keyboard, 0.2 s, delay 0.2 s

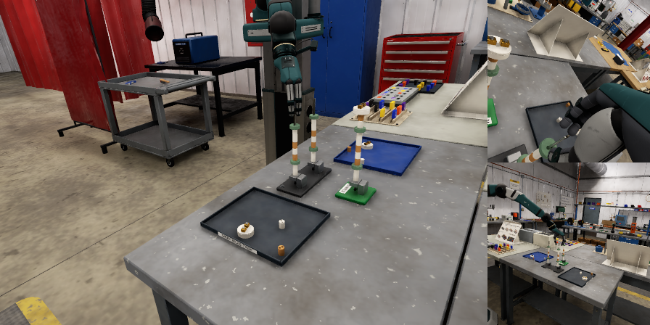R 121 229 826, 6 100 -1, -9 0 -100, 30, tips 16 24 124, 21 68 125, 4 69 126. Base. Camera 473, -3 42 91, 100 8 0

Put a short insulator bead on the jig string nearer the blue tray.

> r5 z10
